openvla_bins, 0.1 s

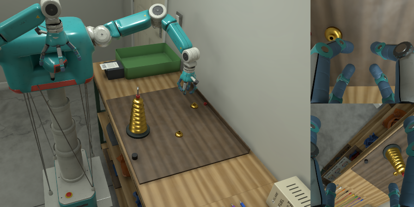R -378 -173 1127, -4 80 60, 94 -18 30, 126, tips 0 -73 123, 72 0 123, 0 72 123, -72 0 123. L 169 -69 1532, -4 80 59, -41 53 -74, 35, tips 0 24 123, 25 0 123, 0 -24 123, -24 0 123. Base. Camera 998, 3 -80 -60

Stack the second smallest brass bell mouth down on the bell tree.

128 128 128 128 128 128 255 128 128 128 128 128 128 128 128 128 128 128 128 139 132 141 128 128 128 71 128 128 128 128 128 128 128 128 128 128 128 128 128 128 128
